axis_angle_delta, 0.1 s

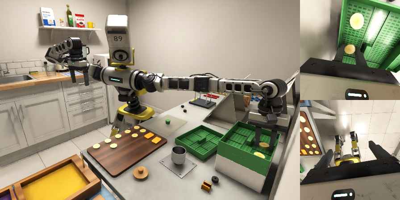R 281 -111 262, 0 0 -100, 0 -100 0, 110. L 161 796 130, 2 10 -100, -19 -98 -10, 32. Base. Camera 809 716 486, -78 -51 -35, -55 83 0

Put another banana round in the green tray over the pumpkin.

right position: 0.0 0.0 0.0
left position: 0.0 0.0 -0.2; gripper: 2.7
base: 0.0 0.0 0.0
